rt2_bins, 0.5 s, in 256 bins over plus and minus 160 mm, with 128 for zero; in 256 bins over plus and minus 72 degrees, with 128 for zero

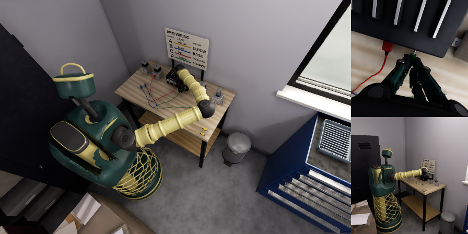R 750 -161 62, 0 0 -100, 2 -100 0, 12. Base. Camera -109 -789 1201, 42 37 -83, 56 -82 -8

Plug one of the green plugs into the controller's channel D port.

0 140 128 128 128 128 128 255 128 128 128
